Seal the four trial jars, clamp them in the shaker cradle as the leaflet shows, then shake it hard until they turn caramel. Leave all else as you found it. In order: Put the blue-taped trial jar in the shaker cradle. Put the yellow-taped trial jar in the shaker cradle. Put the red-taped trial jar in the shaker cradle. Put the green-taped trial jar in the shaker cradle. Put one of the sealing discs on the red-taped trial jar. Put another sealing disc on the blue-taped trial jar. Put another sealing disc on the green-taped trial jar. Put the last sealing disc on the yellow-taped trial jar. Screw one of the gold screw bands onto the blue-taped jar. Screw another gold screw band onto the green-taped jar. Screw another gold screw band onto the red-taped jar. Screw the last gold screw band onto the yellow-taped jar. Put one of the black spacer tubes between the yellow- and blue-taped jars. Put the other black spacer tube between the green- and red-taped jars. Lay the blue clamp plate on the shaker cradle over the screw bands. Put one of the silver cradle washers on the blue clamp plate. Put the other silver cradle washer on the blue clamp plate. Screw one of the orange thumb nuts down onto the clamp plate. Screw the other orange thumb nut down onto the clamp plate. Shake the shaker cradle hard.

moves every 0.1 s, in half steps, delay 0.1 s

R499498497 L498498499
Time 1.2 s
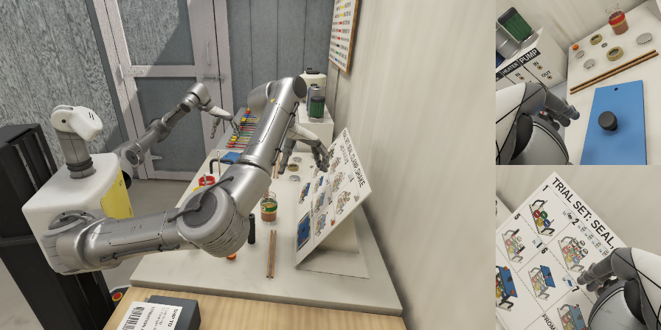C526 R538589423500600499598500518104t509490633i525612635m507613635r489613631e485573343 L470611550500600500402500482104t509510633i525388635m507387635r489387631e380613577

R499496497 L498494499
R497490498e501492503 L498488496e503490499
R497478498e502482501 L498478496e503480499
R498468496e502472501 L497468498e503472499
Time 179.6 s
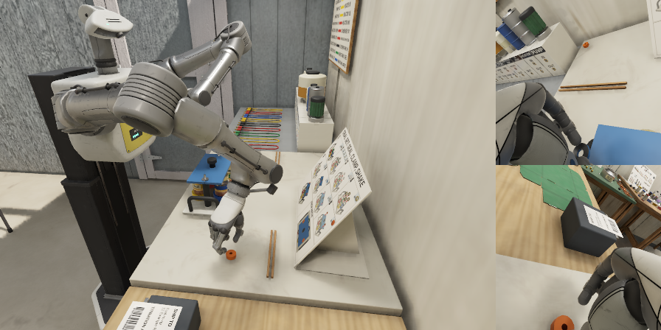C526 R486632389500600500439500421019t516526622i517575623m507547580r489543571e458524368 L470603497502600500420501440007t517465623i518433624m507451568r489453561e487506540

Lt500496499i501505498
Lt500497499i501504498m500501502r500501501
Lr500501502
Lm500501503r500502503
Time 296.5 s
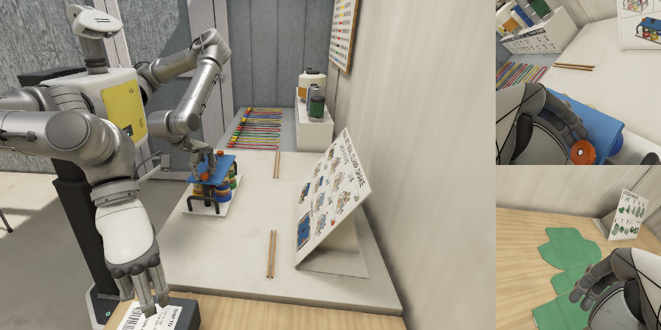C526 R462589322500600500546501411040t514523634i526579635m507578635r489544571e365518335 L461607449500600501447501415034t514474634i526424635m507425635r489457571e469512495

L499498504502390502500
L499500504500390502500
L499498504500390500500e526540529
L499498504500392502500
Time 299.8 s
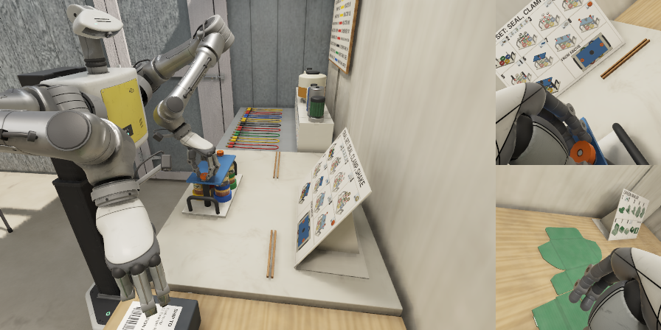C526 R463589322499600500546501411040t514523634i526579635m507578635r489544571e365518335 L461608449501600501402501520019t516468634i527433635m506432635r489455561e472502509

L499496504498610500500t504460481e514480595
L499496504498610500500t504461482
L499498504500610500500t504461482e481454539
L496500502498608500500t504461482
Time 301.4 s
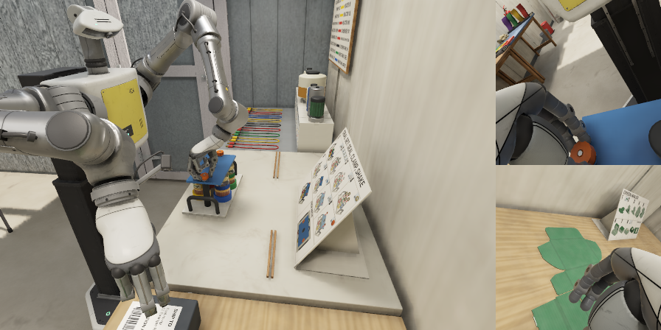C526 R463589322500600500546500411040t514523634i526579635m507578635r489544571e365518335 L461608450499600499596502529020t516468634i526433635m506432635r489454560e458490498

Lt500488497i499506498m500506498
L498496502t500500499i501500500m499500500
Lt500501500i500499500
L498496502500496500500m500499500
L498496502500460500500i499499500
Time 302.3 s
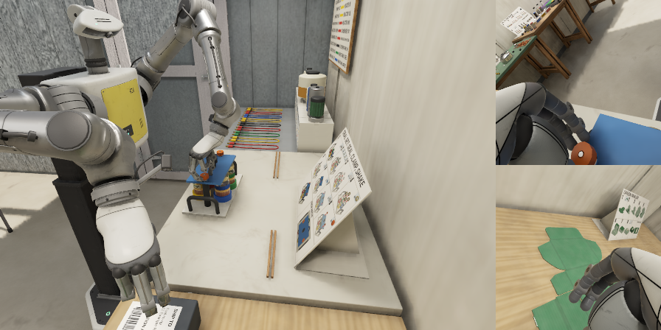C526 R463589322499600500546501411040t514523634i526579635m507578635r489544571e365518335 L461607450499600499565501576031t515473634i526427635m506426635r489454562e458485503

L498498502498390500500t500500501i500499500m501499500r500501506
L497498504498392500500i500501500r500501505
L497500506500396500500t500498500r500501504e588580618
L499498510500398500500r500501503e577596581
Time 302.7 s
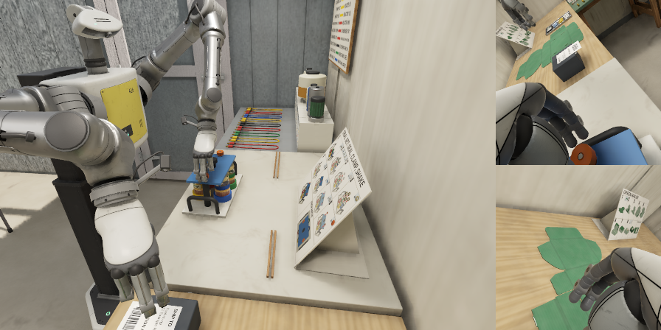C526 R462589322500600500546501411040t514523634i526579635m507578635r489544571e365518335 L460608449501600499491501600035t514475634i526424635m507424635r489456569e465485520

L499496504500394498500e548578512
L496494499500390498500
L494496497500388498500e499532415
L496498499500388498500
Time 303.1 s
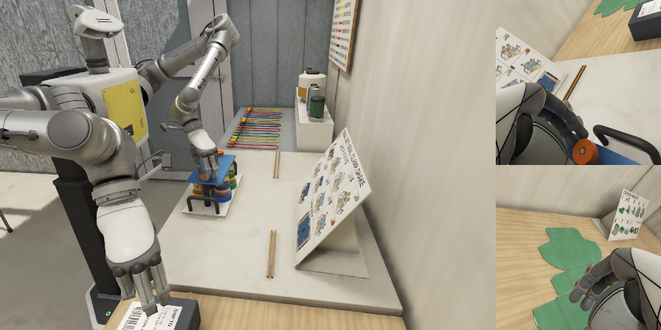C526 R463589322499600500546501411040t514523634i526579635m507578635r489544571e365518335 L461607450500600500424500565034t514474634i526424635m507424635r489457571e475500526

L498498500499390496500
L498500500502390498500e480528406
L498500500502390498500
L498500500502390498500
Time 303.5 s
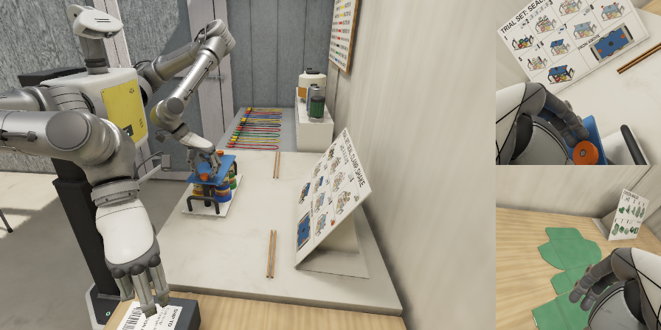C526 R463589322499600500546500411040t514523634i526579635m507578635r489544571e365518335 L461607449500600500400500491034t514474634i526424635m507424635r489457571e473505508

L496500501502390500500e485534444
L496500501502388500500
L498498500500388500500
L498498500500390500500
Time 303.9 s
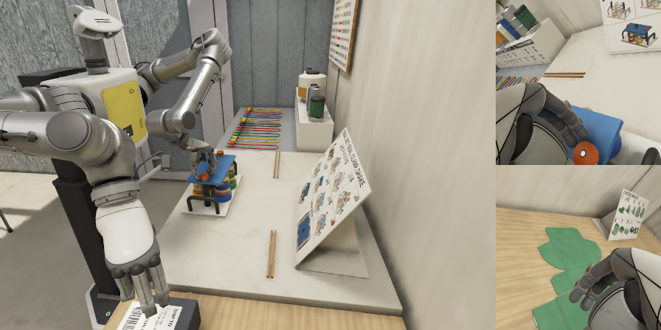C526 R463589322500600500546500411040t514523634i526579635m507578635r489544571e365518335 L461607449500600501429501429034t514474634i526424635m507424635r489457571e470512497

L498500500500390500500e514548496
L498502500500390500500
L500500500500390500500
L500500502498390502500
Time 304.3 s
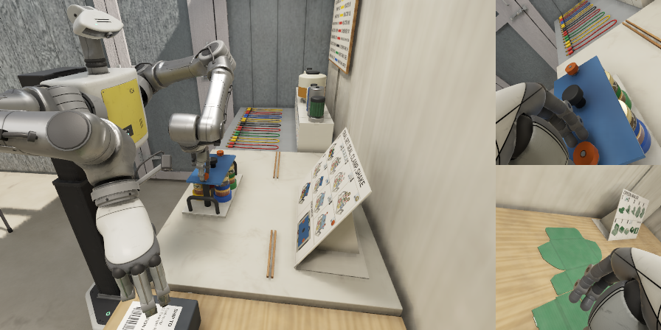C526 R463589322500600500546501411040t514523634i526579635m507578635r489544571e365518335 L461607449500600501511501401034t514474634i526424635m507424635r489457571e473521497

L501500504498388502500
L501500504498388500500
L500500502498388500500
L498500502498388500500
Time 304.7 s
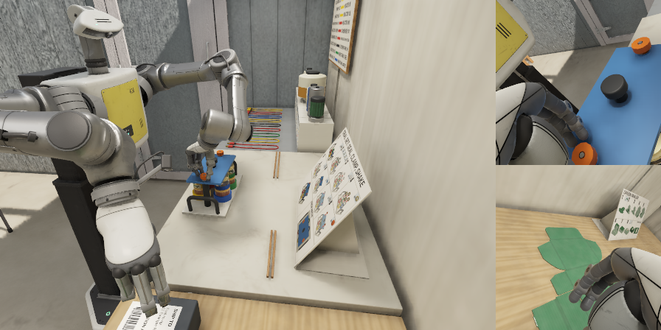C526 R463589322499600500546501411040t514523634i526579635m507578635r489544571e365518335 L461607450500600501579501439034t514474634i526424635m507424635r489457571e480529508

L498500502498388502500
L500498502498390502500
L501498504498390500500
L499498504496420501500
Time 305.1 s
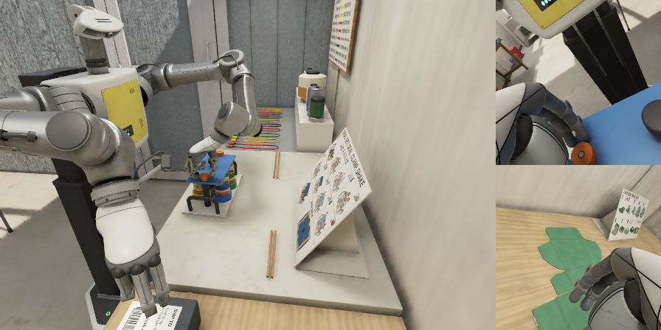C526 R463589322499600500546501411040t514523634i526579635m507578635r489544571e365518335 L461607450499600501599500513034t514474634i526424635m507424635r489457571e485531527

L498498502496462502500
hold
L500500500498498500500
hold
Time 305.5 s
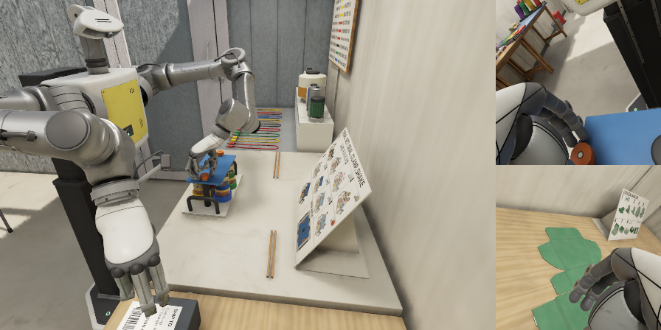C526 R462589322499600500546501411040t514523634i526579635m507578635r489544571e365518335 L461607450499600500592501539034t514474634i526424635m507424635r489457571e486529536

hold
Li500501500
L498500500t501496500i500505500m500504500
L498502500t501493500i500508500m500508500
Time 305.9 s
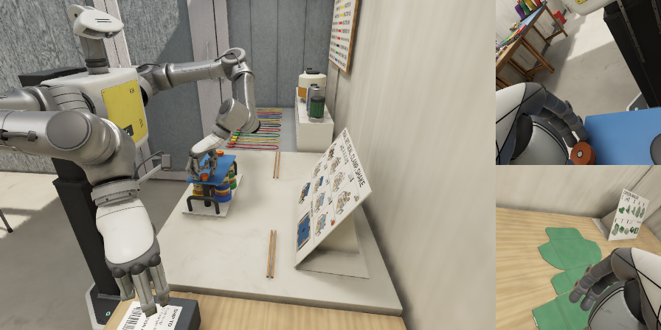C526 R463589322499600500546501411040t514523634i526579635m507578635r489544571e365518335 L461607450499600499592501539034t514474634i526424635m507424635r489457571e486530537

L498500502500508500500t502490500i500510500m500510500
L498498502500546500500t501491500i500506500m500505500
L498498502500588500500t500494498i499504498m500504498
L498500500500610500500t502478492i498510496m499511495r500499497
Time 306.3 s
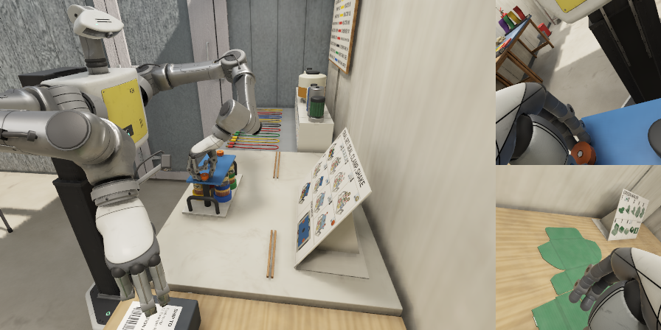C526 R462589322499600500546500411040t514523634i526579635m507578635r489544571e365518335 L461607450499600499598502518023t515469635i526432636m507430636r489457571e486531534

L496500501500614498500t504463483i497518493m499519491r500500497
L496498501502616498500t505459480i497520492m499520490r500500497
L494498501502616498500t505459481i496521492m499522490r500500497
L494498501502614498500t505460481r500500497e462474410
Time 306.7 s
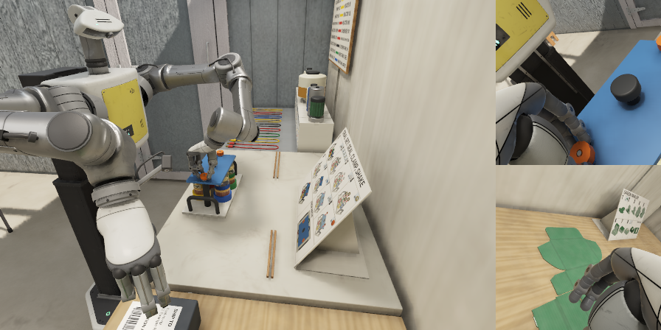C526 R463589322499600500546501411040t514523634i526579635m507578635r489544571e365518335 L462608450498600499581501441019t516467634i526433635m507430635r489457568e482532514

L494498501502616498500t505460481r500500497
L492498501502614498500t505460481r500499497
L492498501502616498500t505459480m499521490r500499497
L492498503500616498500t505459480r500499497
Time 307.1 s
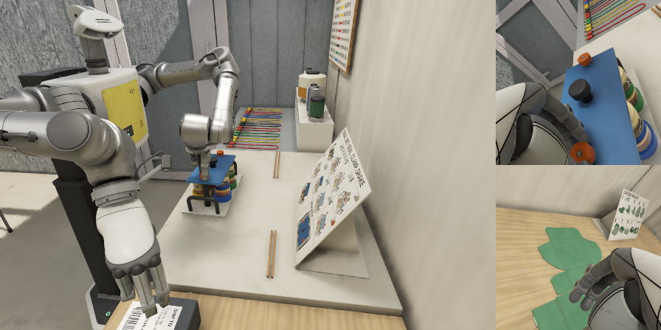C526 R463589322499600500546501411040t514523634i526579635m507578635r489544571e365519335 L462608449499600501512501401020t516467634i525433635m506431635r489456564e476526500

L493498505500616500500t504460481r500499497
L493498505502614500500t504460481e483450496
L493498507502614498500t504460481r500499498
L493498507500616498500t504460481r500499499
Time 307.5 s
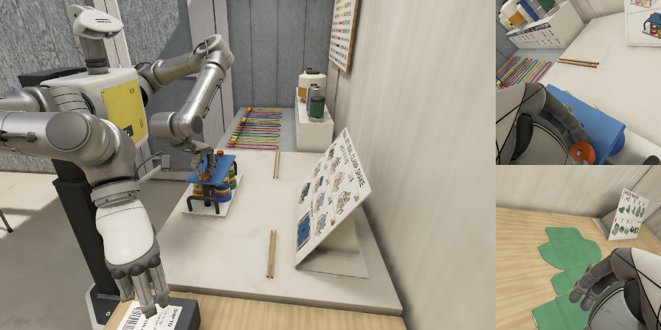C526 R463589322499600500546501411040t514523634i526579635m507578635r489544571e365518335 L462608449500600501435501424019t516467634i525432635m505431635r489455561e471517496

L495498509500616500500t504460481
L495498509500616500500t503460481
L495498509500608500500t503460481
L497498508500570500500t503460481
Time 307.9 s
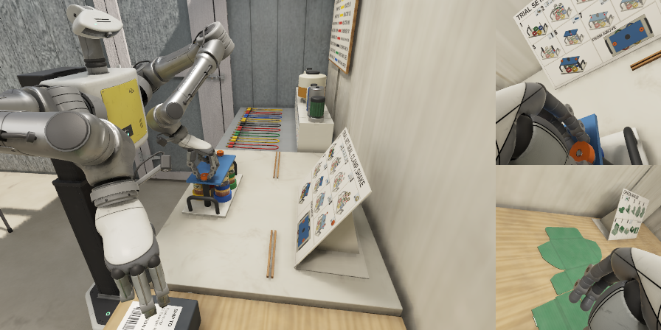C526 R462589322499600500546501411040t514523634i526579635m507578635r489544571e365518335 L461608449501600501400501496019t516467634i525432635m504431635r489454560e472508504

L497498508t503461481
Lt503461481
L497498506500500500500t502461481i497522491
L497498506500506500500t502461481
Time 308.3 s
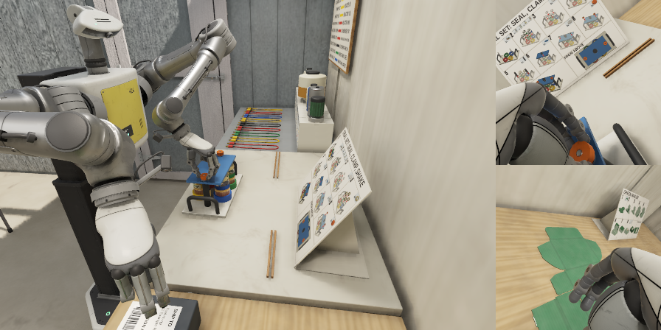C526 R463589322499600500546501411040t514523634i526579635m507578635r489544571e365518335 L461608449501600500401501516019t516467634i525432635m504431635r489454560e473505510

L499498508500534500500t502461481
L499498508500564500500t502461481e511484555
L499498508500582500500t502461481m501521489e513482571
L499498508500580500500t501461481e512486573
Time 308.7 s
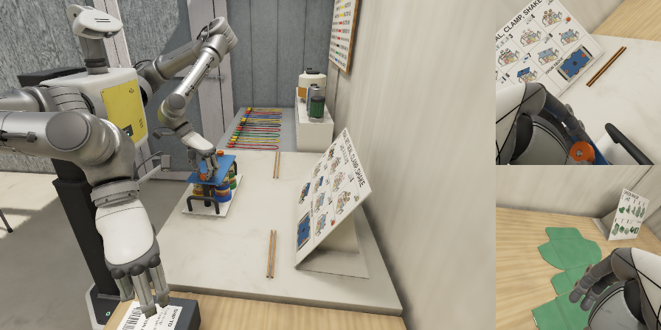C526 R463589322500600500546501411040t514523634i526579635m507578635r489544571e365518335 L460608449502600500411501545019t516467634i525432635m504431635r489454560e474504515

L501498508500552500500t501461481
Lt501461481
L501498506500504500500t501461481
Lt501461481
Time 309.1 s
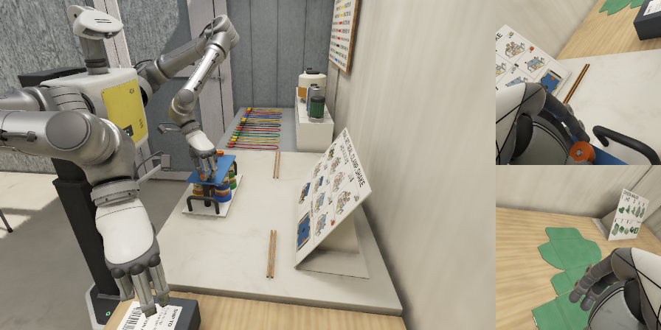C526 R462589322500600500546501411040t514523634i526579635m507578635r489544571e365519335 L460608449502600500428501570019t516467634i525432635m504431635r489454560e476502524

L501498506500506500500t500461481
L501498506500534500500t500461481
L501498506500566500500t500461481e497482543
L501498506500582502500t500461481
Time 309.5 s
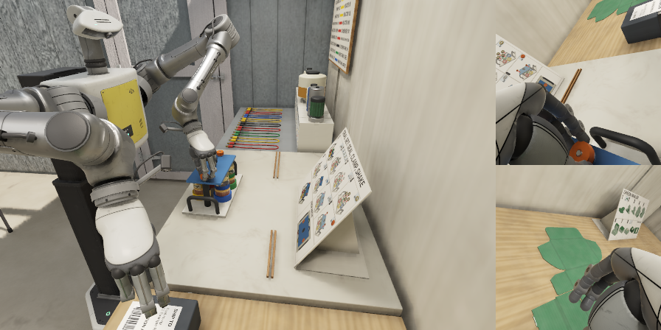C526 R463589322500600500546501411040t514523634i526579635m507578635r489544571e365519335 L460608449502600500440501580019t516467634i525432635m504431635r489454560e476501527

L501498506500580502500t499461481e469444498
L503498506498552500500t499461481
L502498504498522500500t499462481
Lt499461482
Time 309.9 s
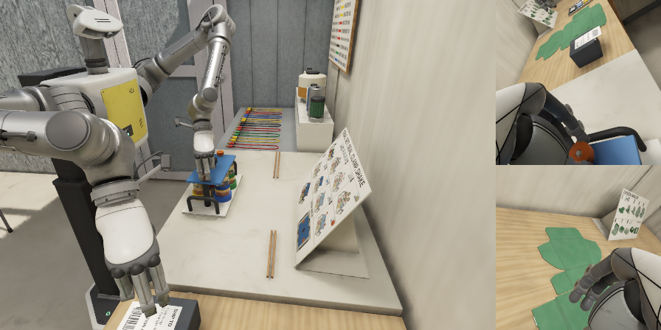C526 R462589322499600500546501411040t514523634i526579635m507578635r489544571e365518335 L460608450501600499480501598019t516467634i524432635m504431635r489454560e472494530

Lt499461482
L501498504500506500500t498461482
L500498502500534500500t498461482
L502498502500566498500t498461482
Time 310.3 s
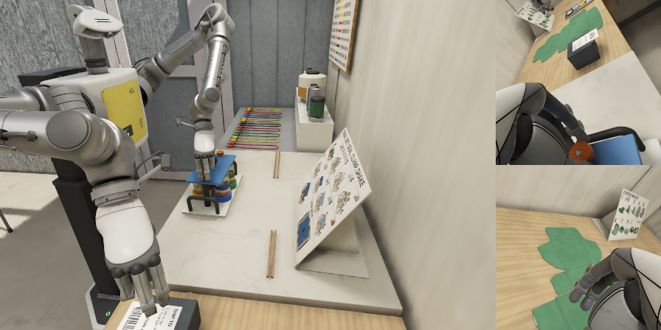C526 R463589322499600500546501411040t514523634i526579635m507578635r489544571e365518335 L460608450500600499485501599019t516467634i524432635m504432635r489454560e471493529

L502498502500584498500t498461482e422446379
L502498502500582500500t498461481
L502498504502554500500t497460481m502520490
Lt497460481
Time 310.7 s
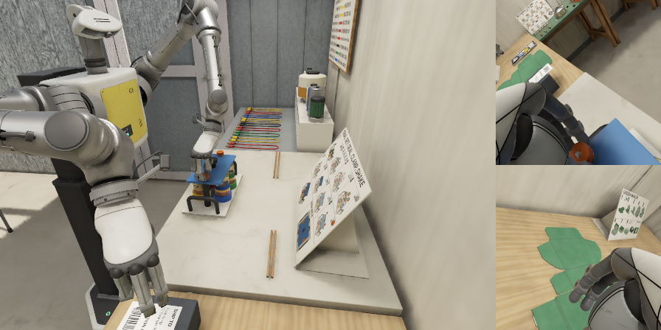C526 R462589322500600500546500411040t514523634i526579635m507578635r489544571e365518335 L460608450500600498537502593019t516467634i524432635m504432635r489454560e459483511

Lt497461481
Lt497461482m500520491
L502498502500510500500t496461482
L502498500500538500500t496461481i498521492
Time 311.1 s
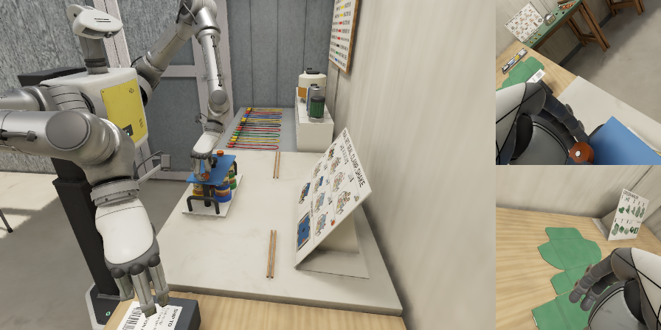C526 R462589322500600500546500411040t514523634i526579635m507578635r489544571e365518335 L460608450500600499540501592020t516468634i524432635m508431635r489454560e458483508

L500498500500568500500t496460481
L500498500500586500500t496460481m498520491e491526449
L497498504502584500500t496460481m497518491
L495498507502554500500t496460481i497523491m498515492
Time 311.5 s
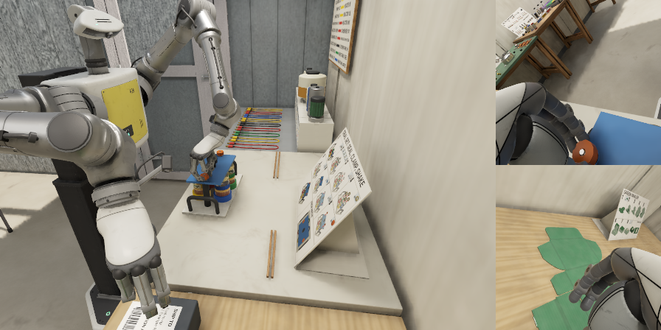C526 R463589322499600500546501411040t514523634i526579635m507578635r489544571e365518335 L461608449499600498577502564019t516468634i525431636m508434634r489454560e457485502

Lt496460481i498525490
Lt496460481i498526490
L495498509500504500500t496460481m499514493
Lt496461482m498513494
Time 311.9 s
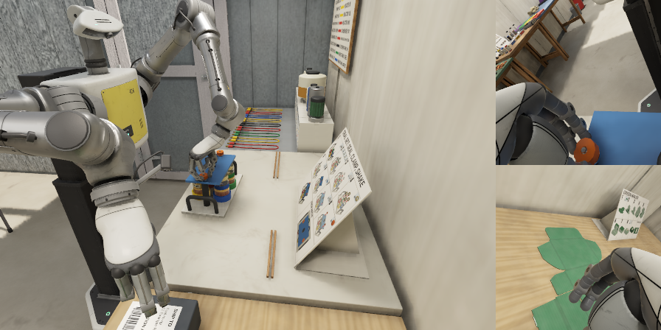C526 R463589322500600500546500411040t514523634i526579635m507578635r489544571e365519335 L461608449499600499585501552019t516467633i528430636m508435634r489454560e457488499

Lt498470488i495519493m499510495
L497496506t498489497i498506498m500503498
Lt500501500i500499500m501500500
L497496506m501500500
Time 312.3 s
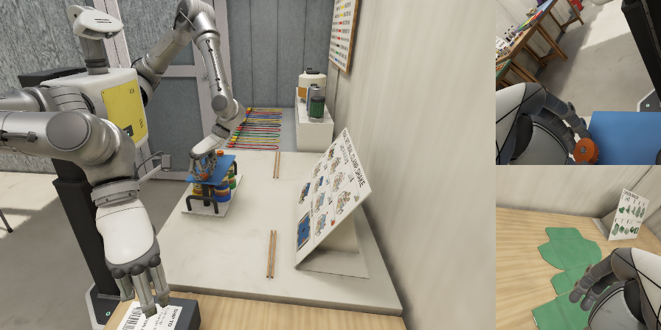C526 R463589322499600500546501411040t514523634i526579635m507578635r489544571e365519335 L461608450499600499586501551020t516468634i528429636m507434634r489454560e457488499

Lt500501500m501500500
L493496509i500500499m501500500
L489496511500494500500t500502499i500498499m501498499
L489496511500456500500t499506500i499494500m500492500r500501503
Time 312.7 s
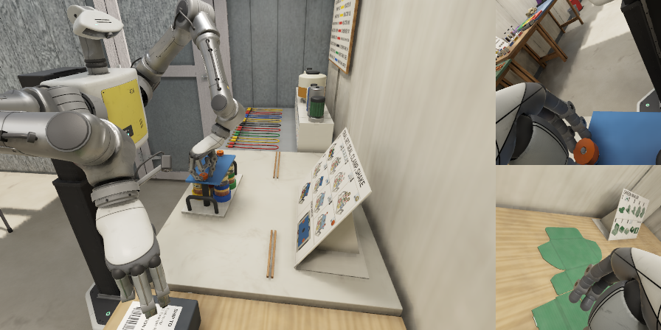C526 R463589322499600500546501411040t514523634i526579635m507578635r489544571e365519335 L461608450500600499586501551023t515470634i529428636m508433635r489454560e457487499

L493496511500416500500t499506500i498495500m500490500r500502506
L497496508500394500500i497498500m499491500r500502508
L499496504498392500500t500501501i498501500m499497501r500502507
L498498502498398500500t500499501m499501501r500501505
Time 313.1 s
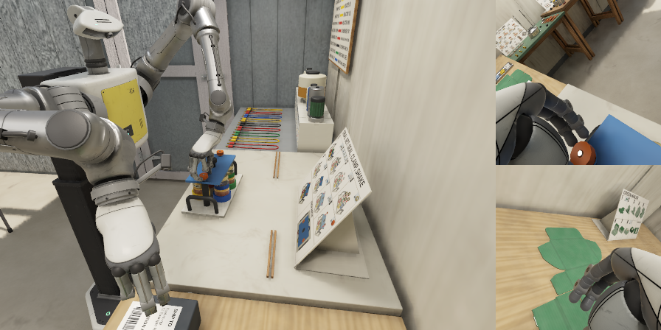C526 R462588322500600500546500411040t514523634i526579635m507578635r489544571e365519335 L460607451501600499543501590037t514476634i526423635m508422635r489456567e457483506

L497500504500406502500t500498500
L495502507500406502500r500500502e597594625
L497498508500402500500e589610591
L501494506498396498500e553588521
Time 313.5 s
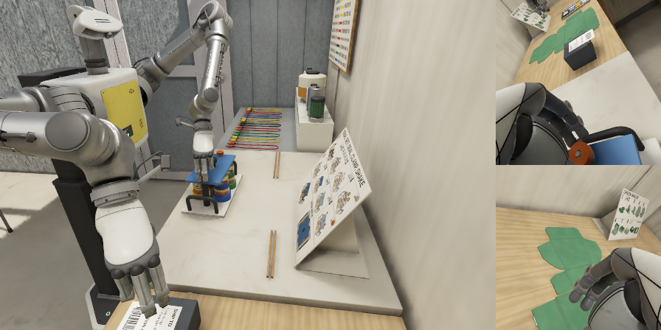C526 R463589322499600500546501411040t514523634i526579635m507578635r489544571e365519335 L459608450500600500476500597034t515474634i526424636m507424636r489457571e470491527

L496494501498390498500
L494498497500390498500e501534415
L494498499502390498500
L496498502502410498500
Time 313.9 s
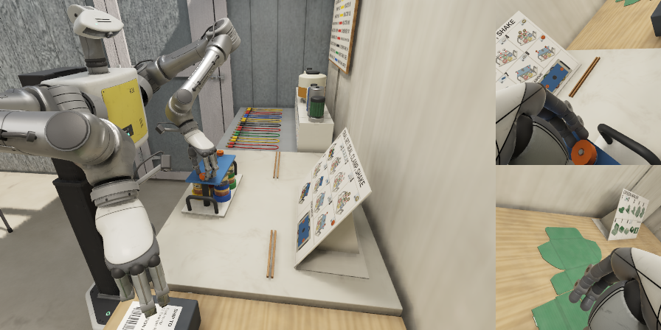C526 R462589322499600500546501411040t514523634i526579635m507578635r489544571e365518335 L460607450500600500420500560034t515474634i526424636m507424636r489457571e477504524

L499500504502452498500
L499500506
L499498506500498498500
hold
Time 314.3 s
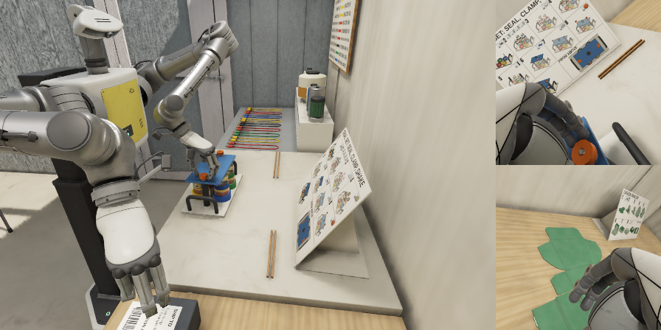C526 R463589322499600500546501411040t514523634i526579635m507578635r489544571e365518335 L460607450501600500403501523034t515474634i526424636m507424636r489457571e475506513

hold
L498500500t500498501i500504500m500504500
L498502500t501495501i500508500m500507500
L498502502t501491501i500510500m500510500
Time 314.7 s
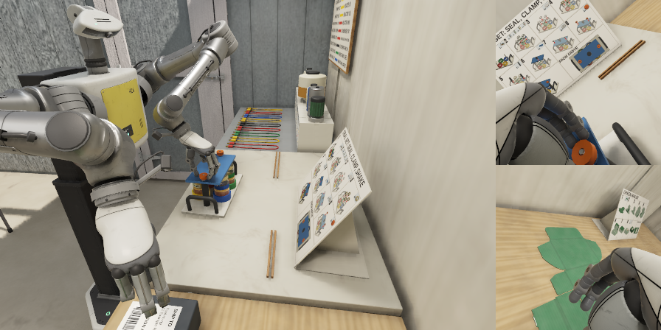C526 R463589322499600500546501411040t514523634i526579635m507578635r489544571e365518335 L460608450501600500403501523031t515473634i526426636m507426636r489457571e475506513

L498500502500504500500t501494500i500506500m500503500
L496500502500522500500t500498499i499503499m500502499
L496500502500542500500t502482494i498510497m500509496r500500498
L499498504500552500500t504468487i497517494m499517493r500500497
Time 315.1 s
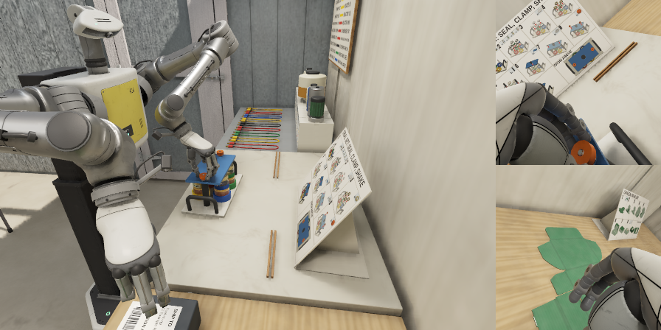C526 R463589322499600500546501411040t514523634i526579635m507578635r489544571e365518335 L460608450501600501406501533024t515469635i526430636m507429636r489457571e475506514

L499498504500554500500t505457480i496524491m499522490r500500497
L499498504498554500500t505458480r500500497
L496498502498554500500t504466485i497521492m500516492r500500497e504490550
L494498501498554500500t503467486m500513493r500500497
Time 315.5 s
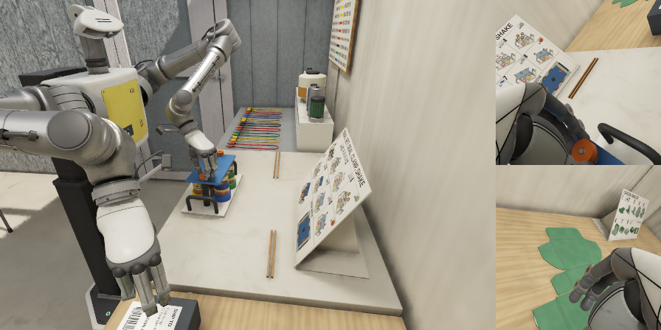C526 R463589322499600500546501411040t514523634i526579635m507578635r489544571e365518335 L460608450502600500422501563018t516466634i525430636m506434635r489457568e477505524

L494496501500552502500t504464484i497524491m499515493r500500497
L494496499500534502500t504460481i497527489m499516492r500499497
Lt504460481i497528489m499515493r500499497
L494496499498506500500t504460481m500513494r500499497
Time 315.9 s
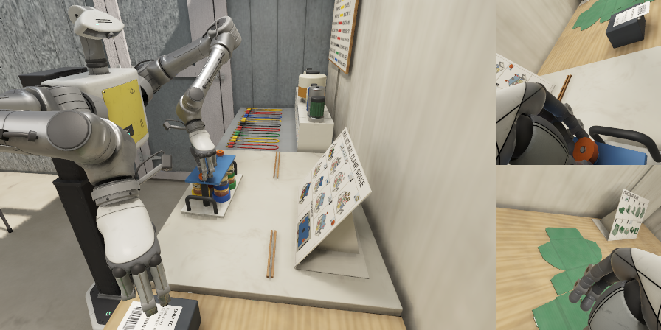C526 R463589322499600500546501411040t514523634i526579635m507578635r489544571e365519335 L460608451502600500446501584017t516466634i525429636m505437634r489456564e477502531

Lt504461481m500507496r500499498
Lt503465483i495526490m501494503
Lt502468486i496523492m501491505r500498499
Rt499497501i500505501m500502501r500499501 Lt502468485
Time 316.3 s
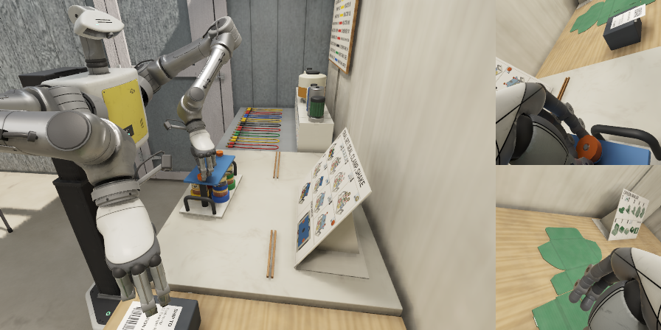C526 R463589322499600500546501411040t514523634i526579635m507578635r489544571e365519335 L460608451502600499448502585010t516463633i525428636m506446629r489455561e477502532

Rt498487502i500515502m500511502r500498514 L496498499t501469486i497527490
Rt496476501i499527501m500523502r499508540 Lt501469485i496528489m501495502
Rt496472498i499526498m500525500r499548557 Lt501469486i496527490m500497501
Rt497480497m500523498r499567544 Lt501469486i495526491m500498501
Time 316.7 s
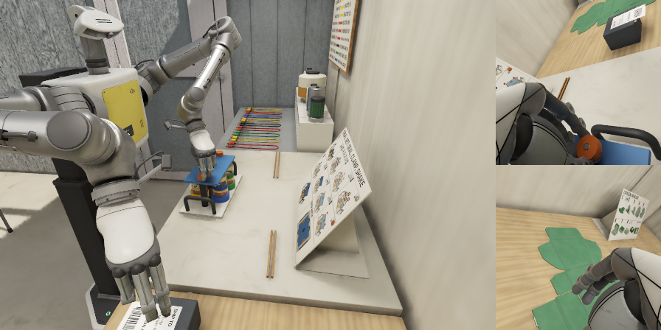C526 R463589322499600500546501411077t511505636i526601638m507595637r489544600e365519335 L460608451502600499448502585012t516463633i527428636m506442632r489453560e477503533

Ri499507498r501559519 Lt501469486i495525491
Lt501469485i494525490
Rr501511498 Lt501469486i495528489
R497498506t501503501i500501500m500498500r500500499 Lt500476491i497522493
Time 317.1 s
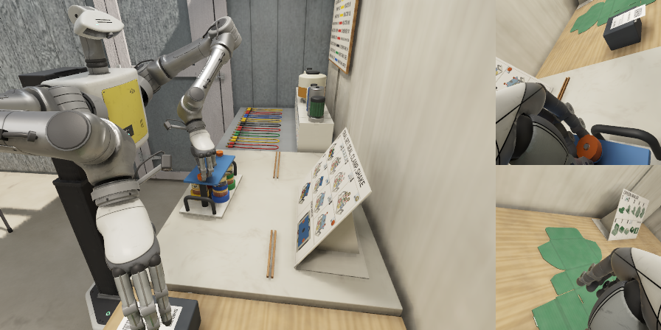C526 R463589322499600500546501411104t509490633i525611635m507612635r489610632e365519335 L460608451502600499448502585012t516463633i526428636m506442632r489453560e477503533

R495502527500504500500t501507500i500496500m500494500r500495499 L496496499t500492497i499507498m500499500
R495506555500510500500t502510500i500492500m500491500r500491500 L494494499t500501500i499499500
R495508583500516500500t502511500i500490500m500489500r500490500 L494494499
R493508604500520500500t502510500i500490500m500489500r500489500 L496490501500498500500i500499500m500498500
